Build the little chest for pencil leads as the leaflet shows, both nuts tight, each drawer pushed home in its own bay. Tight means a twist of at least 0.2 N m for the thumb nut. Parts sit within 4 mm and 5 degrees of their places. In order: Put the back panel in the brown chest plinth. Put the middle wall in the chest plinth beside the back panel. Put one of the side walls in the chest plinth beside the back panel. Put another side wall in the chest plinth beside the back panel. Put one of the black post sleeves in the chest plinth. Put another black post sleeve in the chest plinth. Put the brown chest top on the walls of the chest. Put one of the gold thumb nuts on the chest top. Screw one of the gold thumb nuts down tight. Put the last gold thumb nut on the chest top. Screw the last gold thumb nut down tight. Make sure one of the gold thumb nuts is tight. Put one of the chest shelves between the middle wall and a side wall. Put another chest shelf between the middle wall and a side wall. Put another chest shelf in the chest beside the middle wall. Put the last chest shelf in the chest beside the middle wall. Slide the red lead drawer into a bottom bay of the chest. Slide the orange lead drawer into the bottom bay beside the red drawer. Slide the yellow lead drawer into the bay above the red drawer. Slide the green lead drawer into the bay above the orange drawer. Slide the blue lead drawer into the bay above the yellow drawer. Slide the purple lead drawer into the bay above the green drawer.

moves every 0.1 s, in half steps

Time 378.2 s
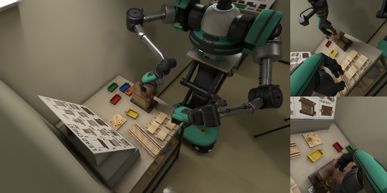C550 R489671401499600498403500526035t515522624i524572625m507572625r490541566l479539560e477600467 L527661339493600494558500418013t515467624i524439625m507439625r490460566l479461560e612639353

R449490476
R442500473500496500500
R440502473
R438500473500496502500
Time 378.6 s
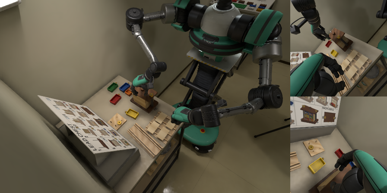C550 R476670395499600499403500524035t515522624i524572625m507572625r490541566l479539560e476599468 L527661339493600494558500418013t515467624i524439625m507439625r490460566l479461560e612639352

R438500471
R440502471500496500500
R440502471
R440504473498496500500
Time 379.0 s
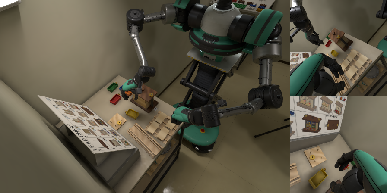C550 R463671389500600499402500521035t515522624i524572625m507572625r490541566l479539560e477600466 L527661339493600494558500418013t515467624i524439625m507439625r490460566l479461560e612639352

R442510471
R444518470498498502500
R452528471498496502500
R460538472
